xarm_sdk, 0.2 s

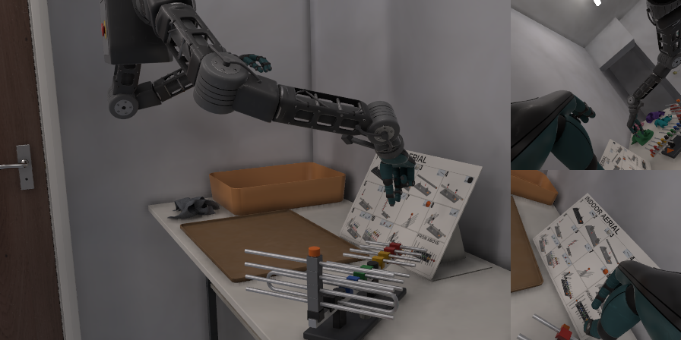R 520 -478 209, 4 0 -100, 77 63 3, 9, tips 15 30 125, 16 64 125, 7 43 72, -10 40 66. L 359 121 459, 25 -66 -71, -24 67 -70, 96, tips 15 12 123, 21 -106 124, 4 -106 125, -13 -107 122. Base. Camera -186 -1776 579, 27 94 -20, 96 -28 -4
right.set_servo_cartesian([519.6, -477.7, 208.6, 178.4, 1.2, 129.3])
right.set_gripper_position(78)
right.move_thumb(15.1, 29.5, 124.8)
right.move_index(15.6, 63.8, 125.5)
right.move_middle(6.7, 43.0, 71.8)
right.move_ring(-10.3, 40.2, 65.8)
left.set_servo_cartesian([358.9, 121.2, 459.3, -135.2, 0.2, -159.8])
left.set_gripper_position(850)
left.move_thumb(15.1, 12.0, 123.1)
left.move_index(21.1, -105.7, 124.2)
left.move_middle(4.0, -106.2, 125.3)
left.move_ring(-12.5, -106.9, 121.5)
base.move(0.0, 0.0, 0.0)

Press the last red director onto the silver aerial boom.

right.set_servo_cartesian([519.5, -477.1, 207.9, 178.3, 1.2, 129.3])
right.set_gripper_position(256)
right.move_thumb(15.1, 12.5, 124.8)
right.move_index(14.6, 80.8, 125.5)
right.move_middle(5.7, 43.0, 73.8)
right.move_ring(-10.3, 40.2, 65.2)
left.set_servo_cartesian([358.8, 121.5, 459.0, -135.3, 0.2, -159.8])
base.move(0.1, 0.0, 0.0)
